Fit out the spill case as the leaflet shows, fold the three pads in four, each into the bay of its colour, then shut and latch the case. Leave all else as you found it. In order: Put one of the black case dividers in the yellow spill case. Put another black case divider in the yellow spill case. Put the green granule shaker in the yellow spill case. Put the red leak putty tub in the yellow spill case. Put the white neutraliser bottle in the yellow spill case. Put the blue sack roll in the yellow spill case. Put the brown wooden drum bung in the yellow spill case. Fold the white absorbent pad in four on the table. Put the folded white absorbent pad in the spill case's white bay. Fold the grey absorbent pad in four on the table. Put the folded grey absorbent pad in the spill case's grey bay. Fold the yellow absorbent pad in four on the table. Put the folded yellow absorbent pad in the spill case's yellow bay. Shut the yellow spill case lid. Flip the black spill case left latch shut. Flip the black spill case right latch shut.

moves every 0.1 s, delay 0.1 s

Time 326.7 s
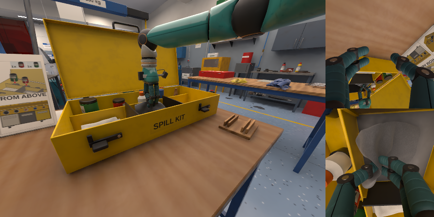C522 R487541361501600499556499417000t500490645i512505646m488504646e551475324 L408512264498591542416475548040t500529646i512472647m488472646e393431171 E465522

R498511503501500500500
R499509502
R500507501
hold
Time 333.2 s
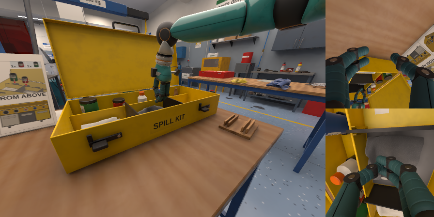C522 R496534363487597520555524420000t500499645i512502646m488503647e573470323 L408512264498591542416476548040t500529646i512472647m488472646e393431171 E465522

R504466481496500497500m500501500e502480498
R504470483496500497500t500502499i500498499m500497499e502484498
R505477488t500506497i500495498m500494498
R504484492498500499500i500496498
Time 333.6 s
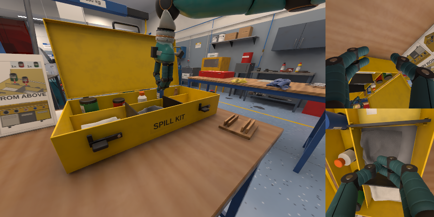C522 R498521355491598515555517419000t500496645i512503646m488504647e575461322 L408512264498591542416475548040t500529646i512472647m488472646e393431171 E465522

R502491496498500499500t500504498i500497499m500496498
hold
hold
hold
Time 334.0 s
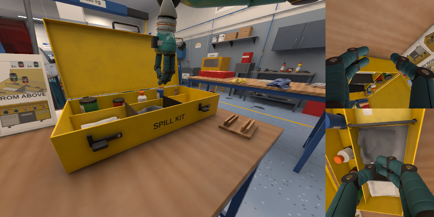C522 R500515352492599512556514418000t500497644i512502646m488503646e575459322 L408512264498591542416475548040t500529646i512472647m488472646e393431171 E465522

hold
hold
hold
R500500500
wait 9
R499509500
R497520500
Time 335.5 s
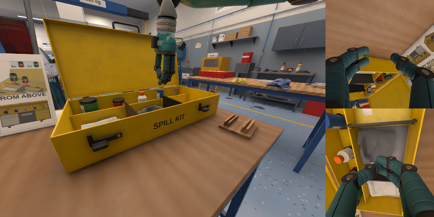C522 R500515352493599511556514418000t500497644i512502646m488503646e575459322 L408512264498591542416476548040t500529646i512472647m488472646e393431171 E465522

R495532502499500499500
R495539503498500499500
R494541503498500499500
R494541502499500499500
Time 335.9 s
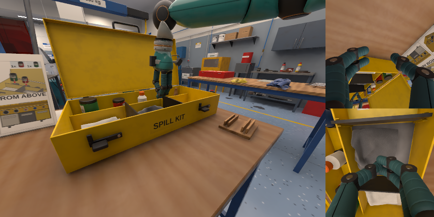C522 R498530353494599509556511418000t500497644i512502646m488503646e573465323 L408512264498591542416476548040t500529646i512472647m488472646e393431171 E465522

R493541501499500499500e488517501
R494539501499500499500
R496529501
R499521500
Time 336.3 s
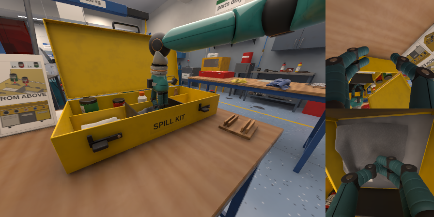C522 R495547353496600507556508418000t500497644i512502646m488503646e567474324 L408512264498591542416475548040t500529646i512472647m488472646e393431171 E465522

R500514499
R501512498500500500500t500515494i500489496m500489496
R502509494
R503508489
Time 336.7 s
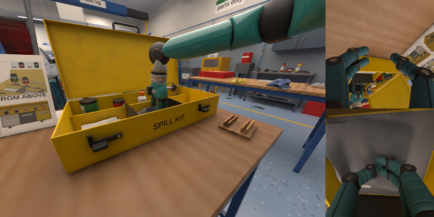C522 R495552353495600508556509418000t500498645i512500645m488502646e566477324 L408512264498591542416475548040t500529646i512472647m488472646e393431172 E465522

R504509486
R505509485
R505507486
R505503488
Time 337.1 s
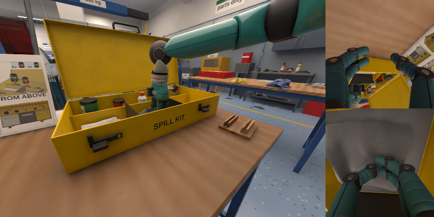C522 R495552348495599509556510418000t500498645i512499646m488501646e569477324 L408512264498591542416476548040t500529646i512472647m488472646e393431172 E465522

R502494493
R499485498
R497479501m500490495
R499480501
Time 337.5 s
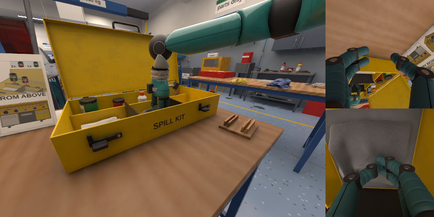C522 R496547346496600508556509418000t500499645i512500646m488502647e570475324 L408512264498591542416476548040t500529646i512472647m488472646e393431171 E465522

R500485501
R500489502
Rt500496500i500504500m500502499
hold
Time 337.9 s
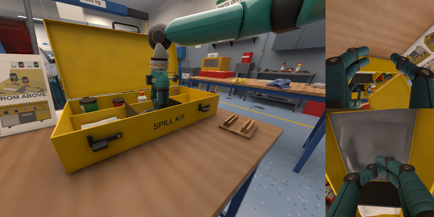C522 R495541346496600508556509418000t500499645i512500646m488502647e570472324 L408512264498591542416475548040t500529646i512472647m488472646e393431171 E465522

Rm500501500
Rt500501499i500500499m500498499
R500500500t500506497i500496498m500494498
hold
Rt500506497
Rt500505498i500497499
Rm500496498
R497501502501500501500t500504498i500498499
